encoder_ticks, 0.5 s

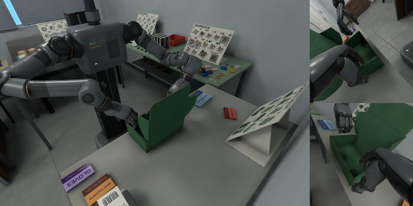R joints 37 77 -50 131 70 -44 32, 488 -119 921, -15 22 -96, 81 59 1, 69, tips 16 4 124, 27 89 125, 6 89 125, -16 89 121. L joints 29 39 -17 105 80 -92 -47, 533 153 911, 0 0 -100, 0 100 0, 35, tips 17 -21 123, 26 -72 125, 6 -72 125, -15 -73 121. Torso joints 638. Base. Camera 1012 -361 1458, -62 48 -62, 64 77 -4
2469,2927,1478,3540,2844,1547,2411,69,16,4,124,27,89,125,6,89,125,-16,89,121,2380,2489,1855,3244,2961,996,1509,35,17,-21,123,26,-72,125,6,-72,125,-15,-73,121,638,0,0,2048

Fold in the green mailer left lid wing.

2581,2740,1373,3470,2715,1441,2311,69,16,5,124,27,89,125,6,89,125,-16,89,121,2380,2489,1855,3243,2961,996,1508,35,16,-21,124,26,-72,124,6,-73,125,-15,-73,121,638,0,0,2048
